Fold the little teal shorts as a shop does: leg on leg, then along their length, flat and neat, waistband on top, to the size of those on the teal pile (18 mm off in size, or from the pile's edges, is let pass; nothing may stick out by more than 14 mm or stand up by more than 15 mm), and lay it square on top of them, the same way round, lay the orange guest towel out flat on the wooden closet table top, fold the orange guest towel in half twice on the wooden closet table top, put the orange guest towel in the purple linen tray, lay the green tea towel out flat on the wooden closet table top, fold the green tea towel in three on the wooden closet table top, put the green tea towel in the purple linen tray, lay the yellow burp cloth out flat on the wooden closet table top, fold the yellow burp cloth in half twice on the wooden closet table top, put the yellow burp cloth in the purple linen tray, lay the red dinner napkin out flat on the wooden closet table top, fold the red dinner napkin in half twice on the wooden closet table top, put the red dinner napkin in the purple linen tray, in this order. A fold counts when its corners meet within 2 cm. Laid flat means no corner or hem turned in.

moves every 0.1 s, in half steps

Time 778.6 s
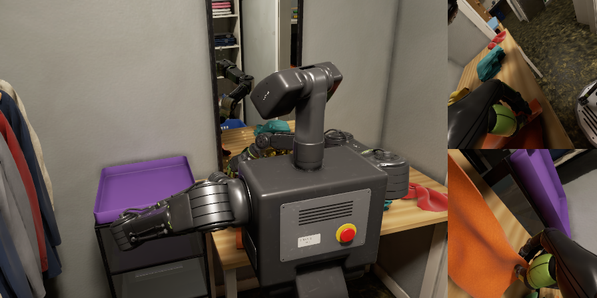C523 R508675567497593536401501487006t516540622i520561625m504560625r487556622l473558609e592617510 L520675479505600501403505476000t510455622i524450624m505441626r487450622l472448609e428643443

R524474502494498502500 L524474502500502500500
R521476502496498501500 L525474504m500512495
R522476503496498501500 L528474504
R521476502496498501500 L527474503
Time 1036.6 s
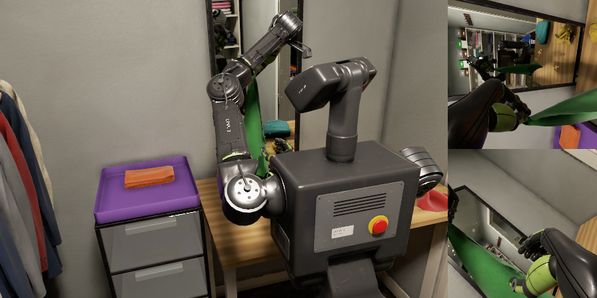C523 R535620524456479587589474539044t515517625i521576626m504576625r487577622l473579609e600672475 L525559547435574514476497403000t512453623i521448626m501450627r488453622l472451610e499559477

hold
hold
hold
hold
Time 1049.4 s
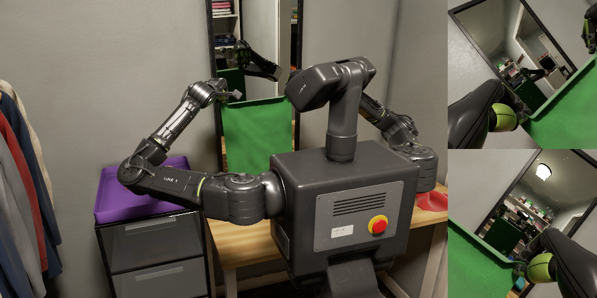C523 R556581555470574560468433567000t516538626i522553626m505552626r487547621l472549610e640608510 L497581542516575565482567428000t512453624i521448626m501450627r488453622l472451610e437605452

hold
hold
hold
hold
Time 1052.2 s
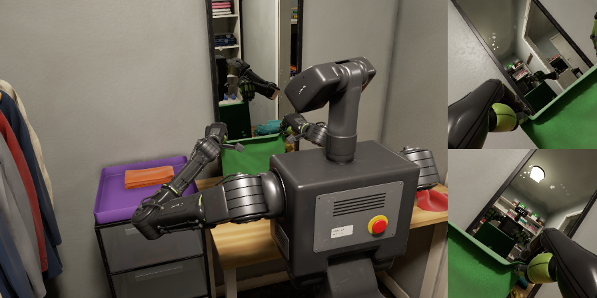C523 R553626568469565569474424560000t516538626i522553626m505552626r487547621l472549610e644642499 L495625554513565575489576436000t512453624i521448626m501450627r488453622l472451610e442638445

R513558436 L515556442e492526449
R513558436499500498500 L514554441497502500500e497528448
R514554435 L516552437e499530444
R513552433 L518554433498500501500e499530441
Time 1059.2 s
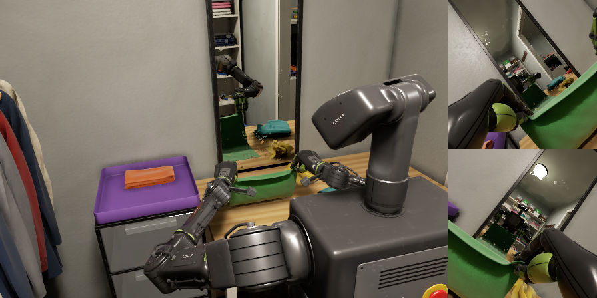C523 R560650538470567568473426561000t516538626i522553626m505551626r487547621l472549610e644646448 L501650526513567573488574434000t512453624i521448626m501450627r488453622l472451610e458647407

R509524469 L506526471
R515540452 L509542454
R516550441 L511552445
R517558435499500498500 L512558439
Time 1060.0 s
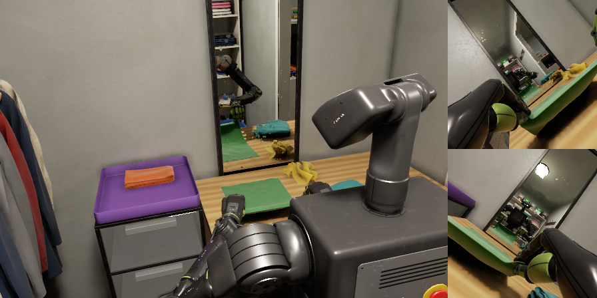C523 R567673514470568567473426562000t516538626i522553626m505551626r487547621l472549610e654660429 L507673502513568572488574433000t512453624i521448626m501450627r488453622l472451610e462664385

R516562434 L513560433499498498500
R515562432497500500500 L515560429497498500500
R514560431e515524439 L515560429
R511546440 L511546440498500501500
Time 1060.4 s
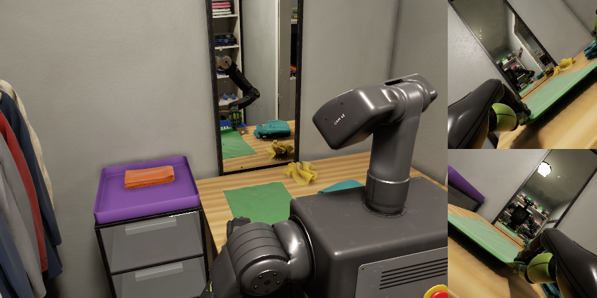C523 R570686499470569566472427563000t516538626i522553626m505551626r487547621l472549610e657666416 L510686487512569571488572432000t512453624i521448626m501450627r488453622l472451610e469672369

R509530454499500498500 L509532454
R507516465 L505518466
R508510470 L504514472
R507508475 L503508478
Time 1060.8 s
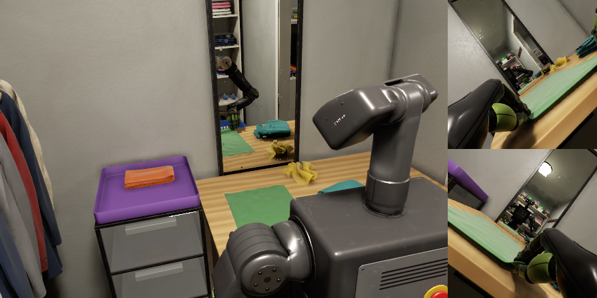C523 R571690492471569566472428563000t516538626i522553626m505552626r487547621l472549610e659667409 L511690480512569571488572432000t512453624i521448626m501450627r488453622l472451610e473675360

R506506481 L504506482
R503502488 L502502489
R502502493 L501500494
hold
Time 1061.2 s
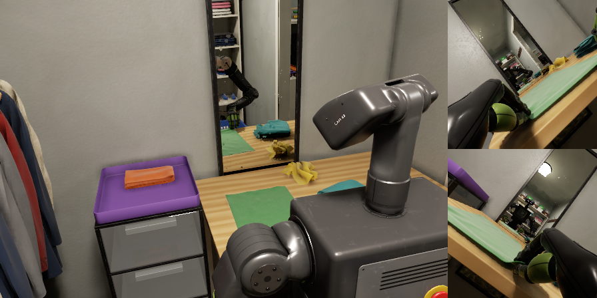C523 R572691490471569566472428563000t516539626i522553626m505552626r487547621l472549610e660667407 L512691478512569571488572432000t512453624i521448626m501450627r488453622l472451610e474675358

hold
R500500500 L500498500
R498498501t501522491 L500496503t507468483
R498494501t501517493i499491496m500496497r500502501l500502500 L500494503t506477489i498516493m503508495r500498500l500498500
R497492502t500507497i499497498m499501498r500506501l499506500 L500492503t504494497i499506497m502503497r499493501l499495500
R496490505t499495499i499509500m499510500r500514501l500512500 L499490506t503513500i499491500m502490498r500483502l500486500e484492512
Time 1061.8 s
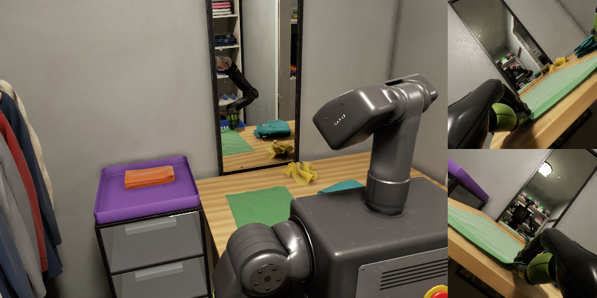C523 R571690490471569566472428563000t516539625i522554626m504553626r487549622l472551610e660667407 L512690479512569571488572432000t513453624i522448626m502448627r487451622l472449609e474675358

R498490507t499498499i499504499m500505499r500507500l500509500 L500490507t503509501i499497499m502497498r500494500l500495500e483494515
R498490507t500486499i500514499m500514499r500514499l501512500 L503492508t503522501i499485499m503487498r501488499l500490500e491496511
R496492505t500495500i500505500m500504500r500505499l500505500 L503490508t501510501i500494499m501494500r500498498l500496500e495498511
R496490505t500487500i500512500m500512500r500513500l500511500 L502490506t500515500i500486500m500486500r500490499l500485500e497498510
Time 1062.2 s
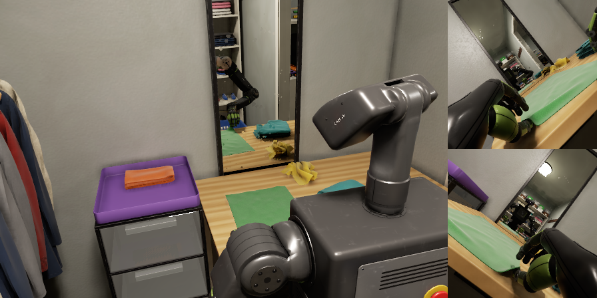C523 R571688492471569566471428563020t515530624i521564625m504565625r487564621l473565610e660667409 L512688481512569571488572432019t515471624i521436625m505437625r488437622l472437610e471674361

R496492505t500495500i500505500m500505500r500506500l500507500 L502492503t500504500i500496500m499495500r500494500l500493500e498498507
Rt500491500i500509500m500509500r500510500l500510500 Lt500508500i500491500m500490500r500490500l501490500e495498504
R500496497l500507500 L500494497r500492500l500494499
R504496492 L499494491
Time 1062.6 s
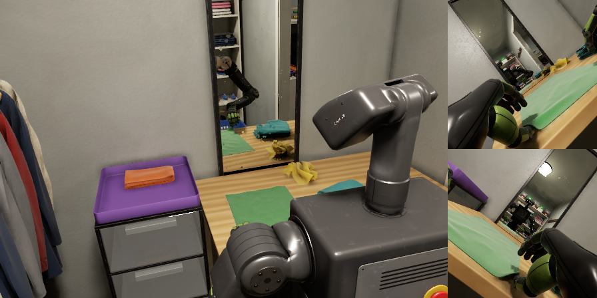C523 R570687492471569566471428563037t515521624i521573626m504573625r487574621l472575610e659667410 L512687481512569571488572432037t515479624i521427625m504427625r487427622l473425610e470673362

R506496488t500498500 L498494484
R509496481 L496496478t500501500l500499500
R509496476e516492491 L497498475
R509496476 L497498475
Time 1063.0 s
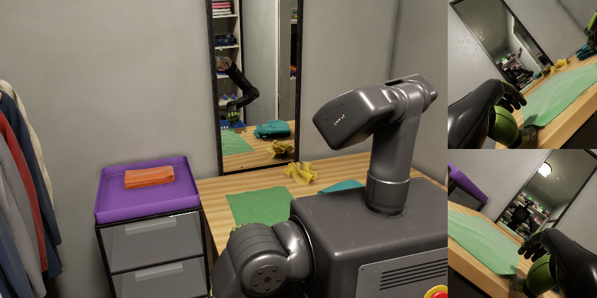C523 R572687489471569566471428563040t515520624i521574626m504574625r487575621l472577610e662666408 L512687477512569571488572432040t515480624i521426625m504425625r487425622l472423609e470673358

R509496476 L497498475
R511496477 L495496476
R510496480 L496496478
R508496484 L498494484
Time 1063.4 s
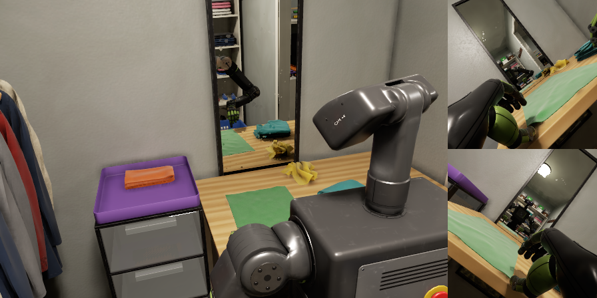C523 R574686484471569566472428563040t515520624i521574626m504574625r487575621l472577610e665665405 L511686472512569571488572432040t515480624i521426625m504425625r487425622l472423609e469672353

R505490489 L497492490
R503484490 L497482492
R501476492 L497474492
R502466493 L499466491
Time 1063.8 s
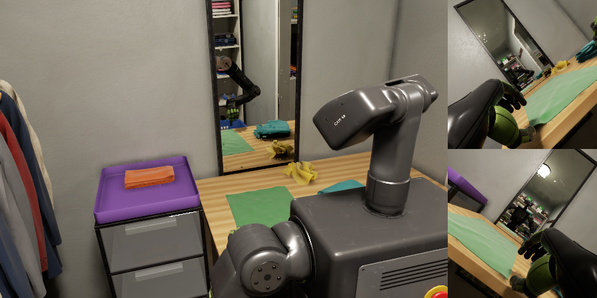C523 R575683482471569566472428563040t515520624i521574626m504574625r487575621l472577610e667663404 L510683470512569571488572432040t515480624i521426625m504425625r487425622l472423609e467670352

R501462494 L500462493
R502468496 L499466496
R500476497 L499476498
R500486500 L500488500
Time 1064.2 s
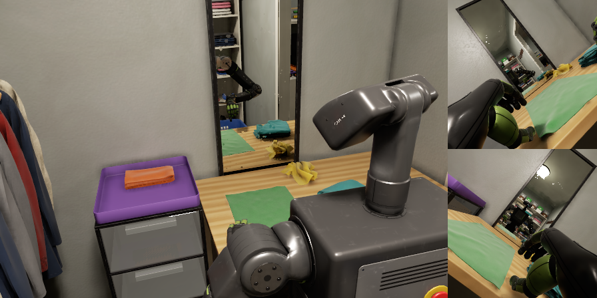C523 R575677481471569566471428563040t515520624i521574626m504574625r487575621l472577610e668662406 L510676469512569571488572432040t515480624i521426625m504425625r487425622l472423609e463667353

L502494499
hold
R499498498
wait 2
L498500501
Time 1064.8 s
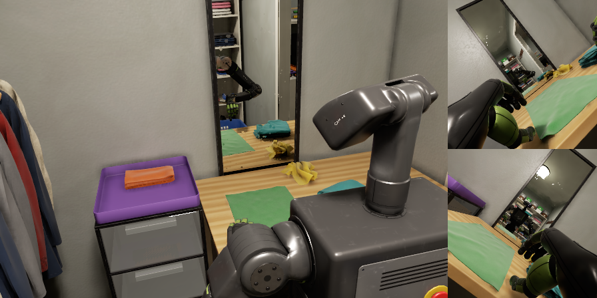C523 R575676481471569566471428563040t515520624i521574626m504574625r487575621l472577610e668661406 L510676469512569571488572432040t515480624i521426625m504425625r487425622l472423609e462667353

R498498501
hold
hold
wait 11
R499510498496500498500t500496500i500503500m500504500r500503500l500503500 L501510502496500501500t500504500i500496500m500497500r500497500l500497500
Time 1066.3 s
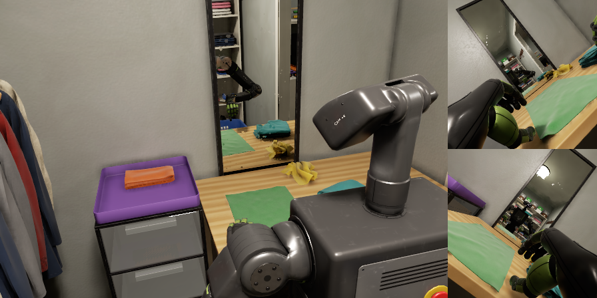C523 R575676481471569566471428563040t515520624i521574626m504574625r487575621l472577610e668662406 L510676469512569571488572432040t515480624i521426625m504425625r487425622l472423609e462667353

R495522496490502497500t500494500i500505500m500506500r500505500l500505500 L501522502490498500500t500506500i500494500m500494500r500494500l500495500
R493534498486504495500t500490500i500510500m500510500r500510500l500509500e488506511 L501534502484494502500t500510500i500490500m500490500r500490500l500490500
R492542499482504493500t500495500i500505500m500504500r500505500l500504499 L501540504482492503500t500505500i500495500m500495500r500495500l500495500
R492542499481504491500t500488500i500512500m500511500r500512500l500510498 L504542505480492503500t500512500i500489500m500489500r500489500l500489498
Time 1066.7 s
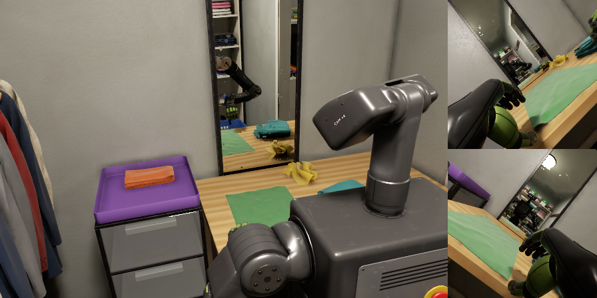C523 R574683481475576560470435570056t515511624i521583626m504583625r487583622l472585610e666663408 L510683470509576564490565425057t515489625i521417625m504417625r487416622l472414609e462668356

R493540498480504493500t500495500i500504500m500504500r500504500l500504499 L504538505480492503500t500505500i500496500m500496500r500496500l500497500
R494536499480504493500t500485500i500514500m500515500r501513500l500513496 L504534505480492503500t500515500i500486500m500486500r500487500l500488496
R496530501481502491500t500495500i500505500m500505500r501505500l501502499 L502532503480492503500t500505500i500495500m500495500r500495500l501499500
R498524501485502493500t500488500i500510500m500512500r500511500l500509496 L500528503482494503500t500512499i500491500m500488500r500489500l500491496
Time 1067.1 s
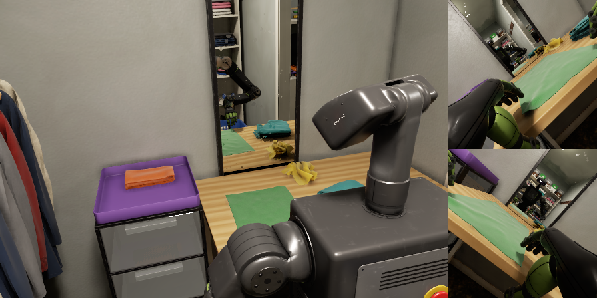C523 R573692480481585548469448580081t515499625i521595626m504595626r488595622l473596607e662664411 L511692470504585552494552415081t515501625i521405625m504405625r487405622l472404607e464669361

R498522501489502495500i500506500r500508500l500506497 L500524500487496502500r500492500l500494497
R497520500i500506499 L500520500
R500518500 L499518498t500502500i500496500
R502516499 L499516498
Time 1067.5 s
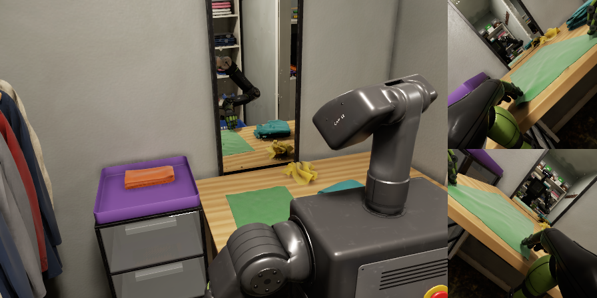C523 R572697480483588544468453582093t515492624i521599626m504602626r488603622l472601604e661665412 L510697470502588547495547412095t515509624i521399625m504398625r487397622l473400605e465670363

R502512499 L499512498l499498499
R500510497501500502500 L500510497504500499500
R502510496507500502500i500505499e503500490 L502508496507498500500
R502512493511500505500e503504483 L504508492512498499500
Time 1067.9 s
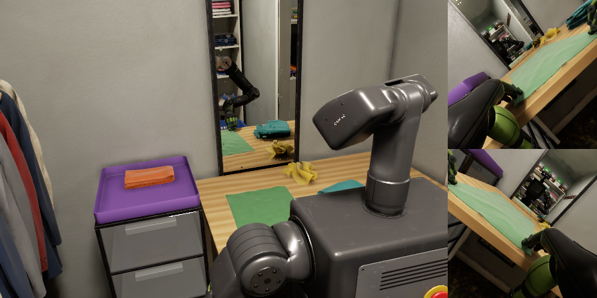C523 R573699480482587547469450581095t515492624i521601626m504602626r488603622l472601604e661666410 L510699470502587550496550413096t515509624i521397625m504397625r487397622l472400604e467671360

R503510490514498505500i500503499 L503508488514498499500
R503508490514498505500 L505508486516498498500
R502506489514498505500 L505508486516498498500i500501500
R500506490515498507500i500499500 L503508488517498500500m500502500
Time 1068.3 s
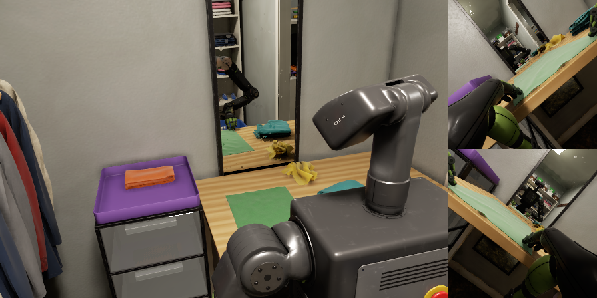C523 R573701478478581555470441575096t515492624i521604625m504604625r488603622l472601604e661667404 L511701468503580559497559420096t515509624i521397625m504396625r487397622l472400604e474674352

R501508492515498507500m500498499 L502508489516498501500t500499500r500503500l500501500
R501508494515500507500i500499500m501498499 L503508490517498500500t500499500i500501500r500500499l500499499
R501508494516500505500t500502501i500498501m500499500r500498500l500499501 L503508490516498498500i500502500r500503500l500501500
R501506494516498505500t500501501m500497501r500499500 L503504490516498498500m500502500r500499500l499497499
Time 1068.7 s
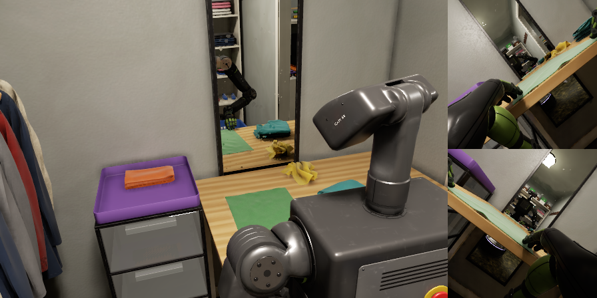C523 R573702477474573564472431567096t515492624i521603625m504602625r488602622l472602604e660670398 L512702466502572569498569428095t515507624i521398625m504397625r487399621l473403606e489678343

R501506494515498507500r500496500 L501506492516498501500t500498501i500502501r500503500l499499500
R502506496515498507500t500506501i500496501m500497500r500494500l500495502 L504504495516500501500t500499500i500502500m500503500r500501500l499497499
R500506497515498507500t500502500i500498500m500497500r500498500l500499501 L504506495516500501500i500502500m500501500r500504500l500501501
R499506496514498505500i500497500 L502508493514498499500t500493501i500505501m500502501r500504500l500503501
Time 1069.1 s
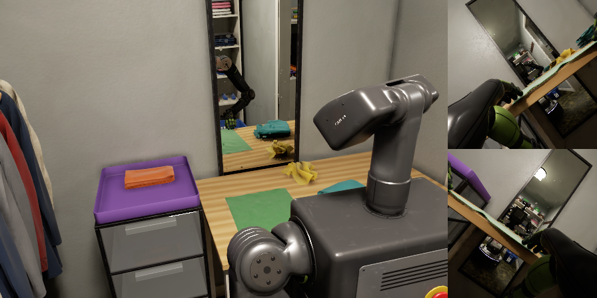C523 R573703477470564571475423558089t515497625i521601626m504600625r488597622l473595607e659671395 L513703465502564577498577436091t515506624i521400625m504400625r487401622l472401605e513679339

R499506496512498506500t500501500i500499500r500498500l499501500 L501506492514498499500t500499500i500501500r500501500l500501500
R498502497508500504500t500509501i500496501m500496500 L501504494510498500500t500494501i500505501m500504500r500504500l500502501e544494505
R497500500t500501500i500498500m500499500r500496500l499499501 L499502498t500489501i500508501m500505500r500503500e489500495
Rt500505501i500496501m500498501 Lt500487502i500509502m500506500e460504492
